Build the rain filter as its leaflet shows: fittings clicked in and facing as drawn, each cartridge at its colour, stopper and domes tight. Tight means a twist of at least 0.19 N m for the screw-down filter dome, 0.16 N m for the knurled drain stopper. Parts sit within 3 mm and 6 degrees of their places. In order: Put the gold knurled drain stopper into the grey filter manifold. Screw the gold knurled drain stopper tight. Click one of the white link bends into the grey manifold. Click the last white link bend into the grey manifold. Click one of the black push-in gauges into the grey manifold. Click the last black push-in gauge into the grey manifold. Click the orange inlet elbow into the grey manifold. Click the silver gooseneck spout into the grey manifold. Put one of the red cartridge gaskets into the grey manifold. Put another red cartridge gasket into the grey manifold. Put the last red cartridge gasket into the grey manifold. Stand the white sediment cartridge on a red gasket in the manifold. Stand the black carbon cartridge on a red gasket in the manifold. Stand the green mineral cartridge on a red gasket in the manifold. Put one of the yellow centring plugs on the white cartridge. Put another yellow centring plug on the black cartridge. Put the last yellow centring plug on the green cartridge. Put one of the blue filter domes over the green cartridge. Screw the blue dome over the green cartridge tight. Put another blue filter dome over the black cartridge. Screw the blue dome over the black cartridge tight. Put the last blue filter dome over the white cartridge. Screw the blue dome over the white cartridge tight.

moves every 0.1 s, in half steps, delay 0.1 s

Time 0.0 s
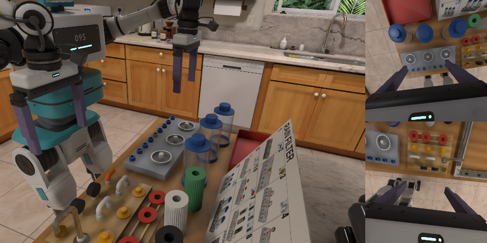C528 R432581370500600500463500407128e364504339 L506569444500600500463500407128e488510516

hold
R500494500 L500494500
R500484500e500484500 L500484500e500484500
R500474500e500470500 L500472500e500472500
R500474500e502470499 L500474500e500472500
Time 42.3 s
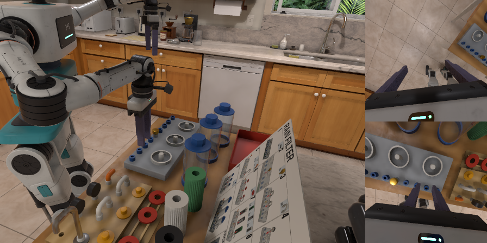C528 R473615421500600500478500402039e434551358 L464564551500600500536500407128e404509594

R488500447498464501500
R487500448500462500500
R488500450500462500500
R488500450500462500500
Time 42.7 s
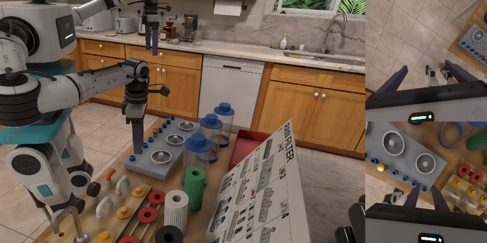C528 R470615409500600500506500400039e426547350 L464564551500600500536500407128e404509594

R491500450500464500500
R489502451500464500500
R489502454500462500500
R489502454498462501500
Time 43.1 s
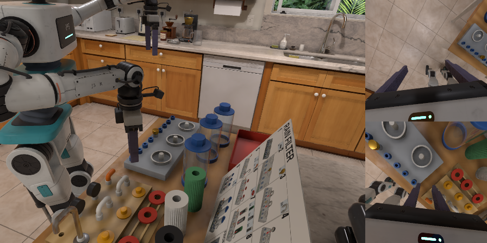C528 R468615398500600501534501406039e417544344 L464564551500600500536500407128e404509594

R490502458498462501500
R492502460500464500500
R491500463500464500500
R491500465500462500500
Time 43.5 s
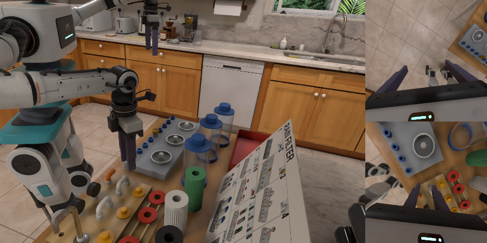C528 R466616389500600500559500419039e410541341 L464564551500600500536500407128e403509594

R494502468500462500500
R494502471500464500500
R495502476500464500500
R496502480500462500500
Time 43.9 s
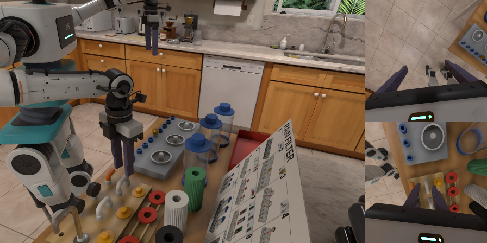C528 R464616383500600501579501439039e405538339 L464564551500600500536500407128e403509594

R497502487500464500500
R498502491500466500500
R499504496500474500500
R499508498500484500500
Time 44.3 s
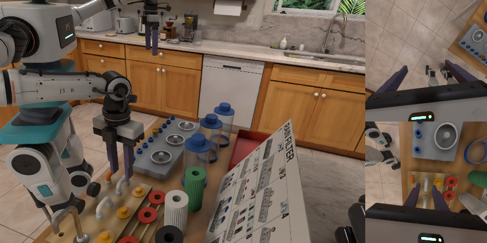C528 R464617380499600501593501464039e402537338 L464564551500600500536500407128e404509594

R500506500
hold
hold
R500518500500498500496
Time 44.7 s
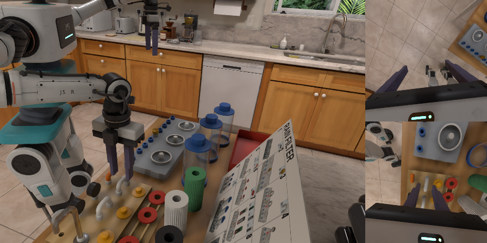C528 R464617380499600501594501466039e403537338 L464564551500600500536500407128e404509594

R500534500
R500540500
R500536500500500500506
R500522500
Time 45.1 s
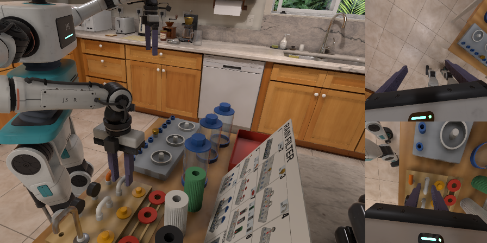C528 R464624380499600501595501467035e404538338 L464564551500600500536500407128e404509594

R500506500
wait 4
R500500500500500500465
hold
hold
hold
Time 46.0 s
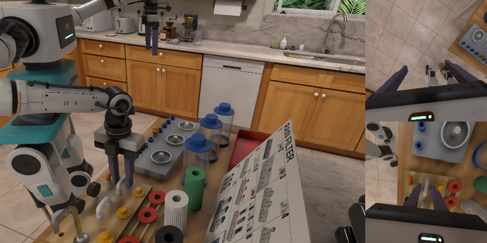C528 R464626380499600501595501467035e404539338 L464564551500600500536500407128e404509594

hold
hold
hold
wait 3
R501482502
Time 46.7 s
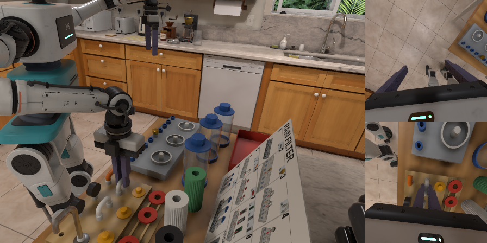C528 R464626380499600501595501467012e404539339 L464564551500600500536500407128e404509594

R501466507
R506464529500502500500
R516468555
R521470579e559516523
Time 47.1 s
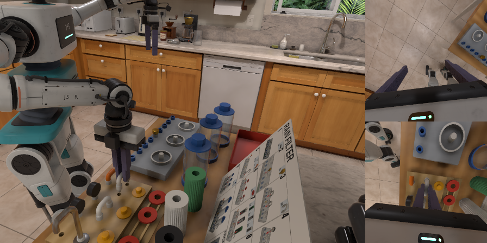C528 R464620383500600501594501467012e405539339 L464564551500600500536500407128e404509594

R524470595500502500500e575520535
R527468601
R525472602
R527474604
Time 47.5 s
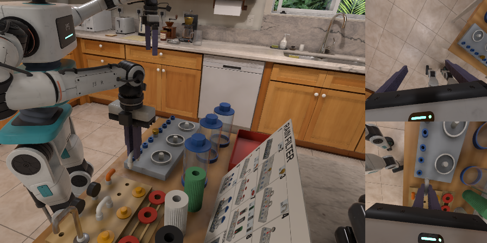C528 R469614402499600500594501466012e420543346 L464564551500600500536500407128e404509594

R528476605
R527478604500502500500
R527478604
R528482605e566502585
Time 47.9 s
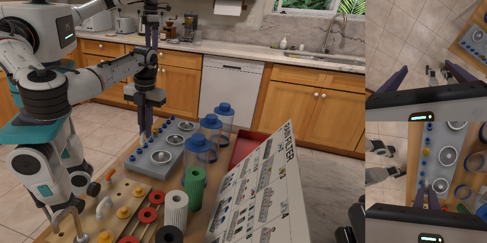C528 R475608425499600500594501465012e438548360 L464564551500600500536500407128e404509594

R528486605e559494586
R526492607502502499500e552498593
R527498604
R523514594
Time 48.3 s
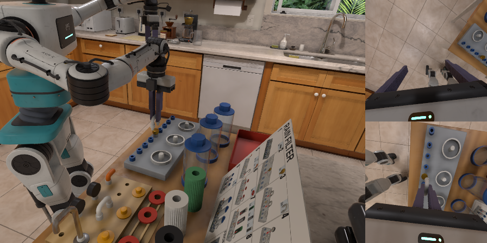C528 R482605448499600500593501464012e451548380 L464564551500600500536500407128e404509594

R521528579
R515540551500502497500
R507544523
R501530507
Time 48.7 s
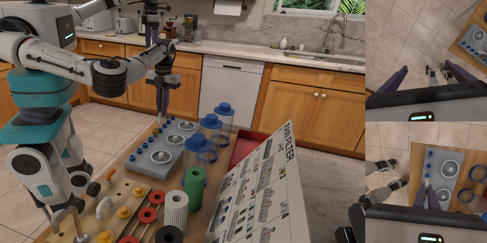C528 R486610465499600499593501463012e456550397 L464564551500600500536500407128e404509594

hold
hold
hold
R500508500
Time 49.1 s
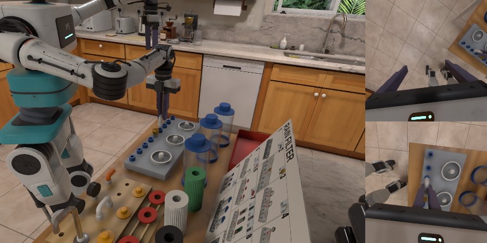C528 R486614466500600500593500463012e456552397 L464564551500600500536500407128e404509594

R500514500
R500516500500498500500
R500514500
R500508500
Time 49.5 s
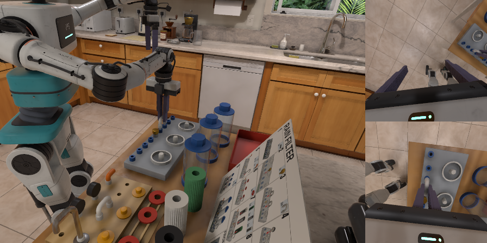C528 R486617466500600500593500464012e456554397 L464564551500600500536500407128e404509594

hold
hold
R500512500
R500520500
R500524500
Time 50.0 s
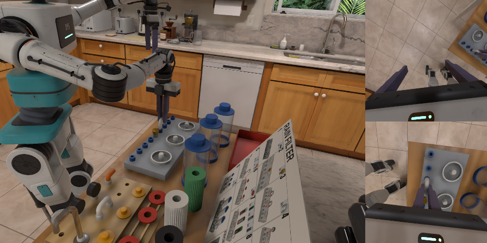C528 R486618466500600500593500464012e456554397 L464564551500600500536500407128e404509594

R500526497
R500524497
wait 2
R500508497
R500500497
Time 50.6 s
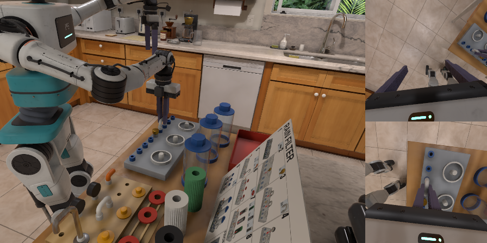C528 R486619466500600500593500464012e455555397 L464564551501600500536500407128e404509594

R500496497
R500496497500500500500
hold
hold
R499498498500500500523
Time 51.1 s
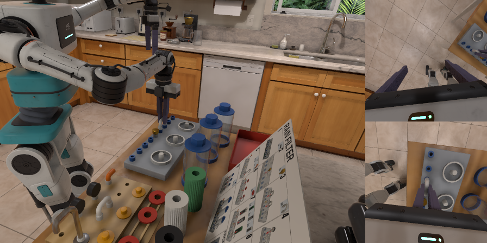C528 R486619466500600501593500464012e455555397 L464564551500600500536500407128e404509594

R499500498
hold
hold
R500502500
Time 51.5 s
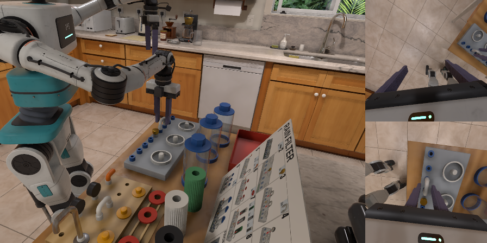C528 R486619466500600501593500463035e455555397 L464564551500600500536500407128e404509594

hold
hold
hold
R500472500
R499442496
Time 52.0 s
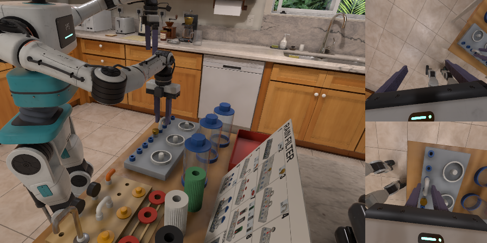C528 R486619466500600501593500464035e455555397 L464564551500600500536500407128e404509594

R493426480e504462478
R484426461
R475438437498498501500
R466456418
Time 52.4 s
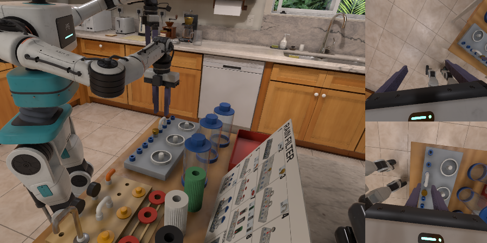C528 R484605461500600501593500464035e456548392 L464564551500600500536500407128e404509594

R463474405
R460488399
R461498397
R463506397
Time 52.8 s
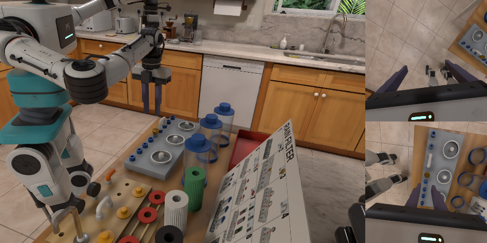C528 R476598442500600501593500464035e448546373 L464564551500600500536500407128e404509594

R465512395
R466514397498498501500
R466518397
R469520397
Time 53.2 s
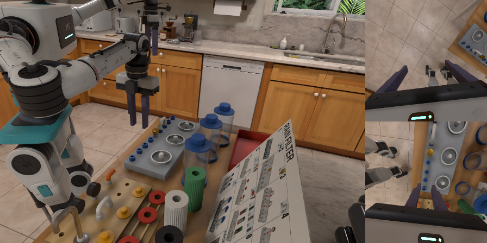C528 R469600419500600501594500465035e432545354 L464564551500600500536500407128e404509594

R472522397
R473524399
R475526398
R476528396
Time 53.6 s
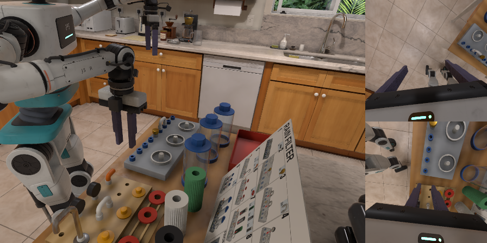C528 R462605397500600500594500465035e412540341 L464564551500600500536500407128e404509594

R479528396500498500500
R483530398
R487530400
R489530409e459482496
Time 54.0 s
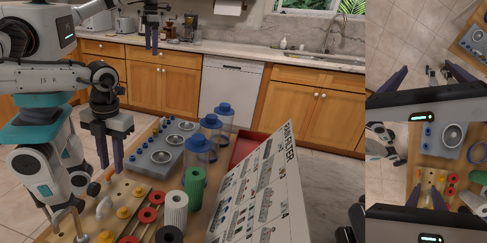C528 R458611374500600501594500466035e394531336 L464564551500600500536500407128e404509594

R493526431498498501500e473494497
R499520456
R501512480
hold
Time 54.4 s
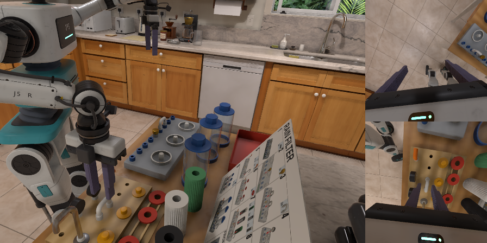C528 R456617359499600501594501467035e388529336 L464564551500600500536500407128e403509594

R500500500
hold
R500502500
R501518502
R501534502
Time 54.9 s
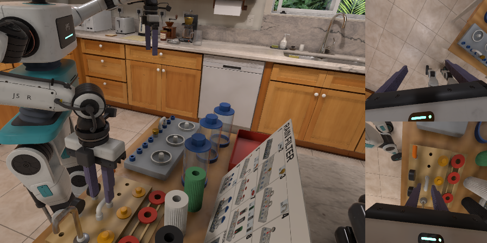C528 R456617358499600500594501467035e388529336 L464564551500600500536500407128e404509594

R503540500
R500536500
R500520500
R500506500
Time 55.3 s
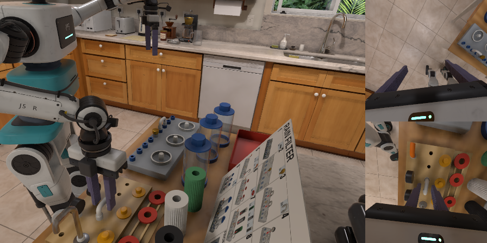C528 R456625358499600500594501467035e390530336 L464564551500600500536500407128e404509594

hold
hold
R500500500500500500465
hold
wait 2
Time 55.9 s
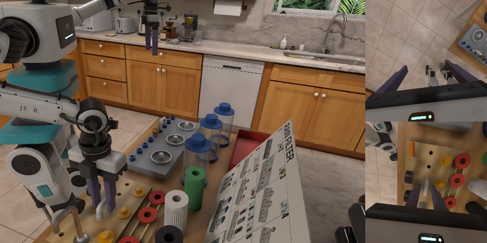C528 R456626358499600500594501467033e391531336 L464564551500600500536500407128e404509594

hold
hold
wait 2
R501484502
R505468509
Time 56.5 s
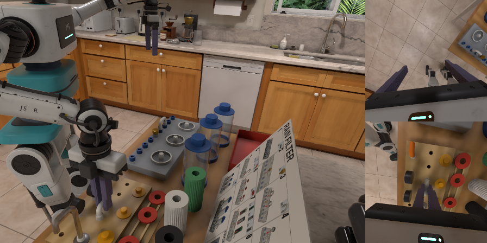C528 R456626358499600500594501467012e391531336 L464564551500600500536500407128e404509594

R516470531
R530478556502502499500
R537482579
R537482595500502500500
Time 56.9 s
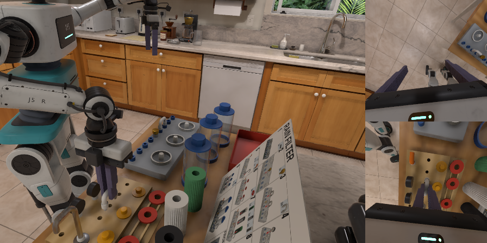C528 R460620365500600500594500466012e394532336 L464564551500600500536500407128e404509594

R535482602
R531482603
R527484604
R524484607502502499500e581524541
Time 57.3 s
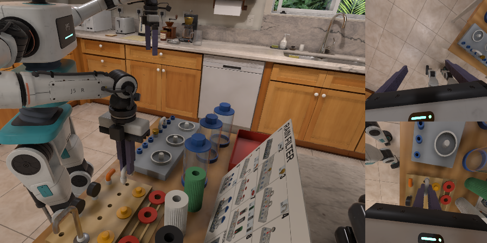C528 R467616386500600500594500465012e409540340 L464564551500600500536500407128e404509594

R521486606
R518486606
R514488607501502502500
R511490607
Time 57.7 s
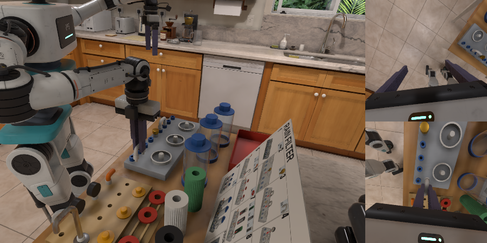C528 R473612413500600500593500464012e431547354 L464564551500600500536500407128e404509594

R510494603
R506500593
R503510564502502499500
R502518536
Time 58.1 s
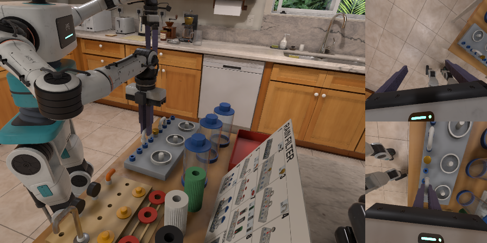C528 R474612434499600500593501464011e442551367 L464564551500600500536500407128e404509594

R500514516
hold
hold
hold
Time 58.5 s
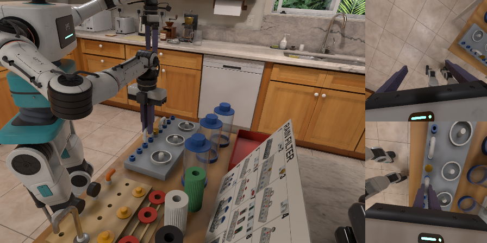C528 R475614437500600501593500463011e443552368 L464564551500600500536500407128e404509594

R500506497
R500514497498498501500
R500516500
R498514501
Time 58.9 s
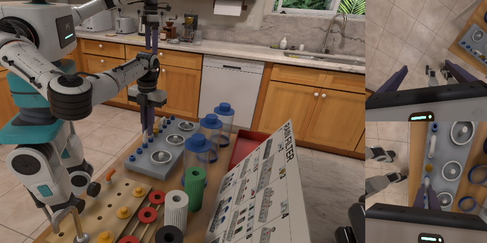C528 R475616436499600500593501464011e443553368 L464564551500600500536500407128e404509594

R500508500
hold
hold
R500510500e500494497
R500516500e500498500
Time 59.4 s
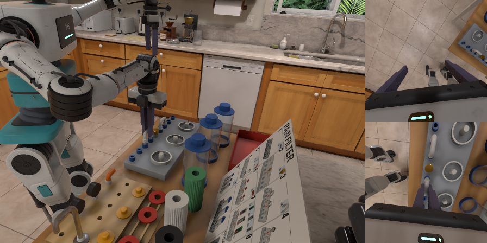C528 R474617437499600500593501464011e443553368 L464564551500600500536500407128e404509594

R500520500
R502524499
R500522497
hold
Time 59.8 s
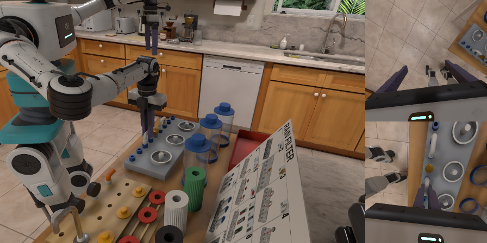C528 R475619437499600500593501463011e443553368 L464564551501600500536500407128e404509594

hold
R499506498
R499498498
R499496498
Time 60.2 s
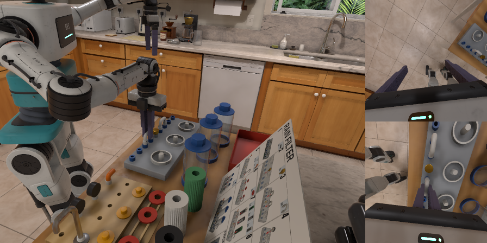C528 R475619437500600501593501463011e443553368 L464564551500600500536500407128e403509594

hold
hold
hold
R499498498497500500523
R499500498
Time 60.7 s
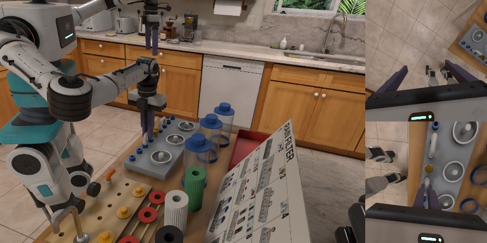C528 R475619437500600501593501463011e443553368 L464564551500600500536500407128e404509594

hold
hold
hold
hold
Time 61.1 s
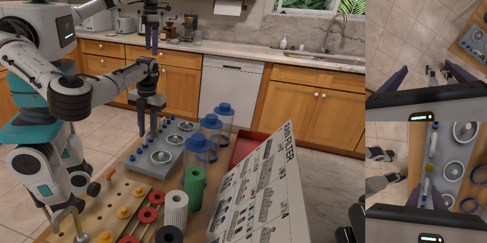C528 R474619436500600500593500463034e443553368 L464564551500600500536500407128e404509594

R500476500
R500452497
R494444484500498500500
R485448468
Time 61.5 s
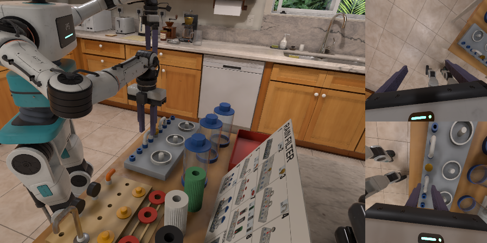C528 R474613436500600500593500464034e443551368 L464564551500600500536500407128e404509594

R476460442
R467474423
R461490412
R461500407501498502500
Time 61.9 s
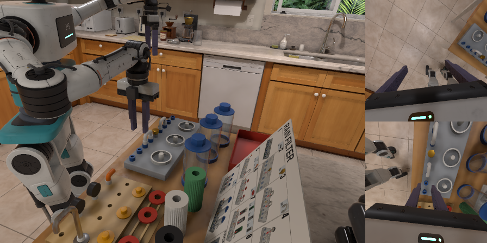C528 R468605422500600500593500464034e436547358 L464564551500600500536500407128e404509594

R460506405
R458510406
R460514408
R461518407
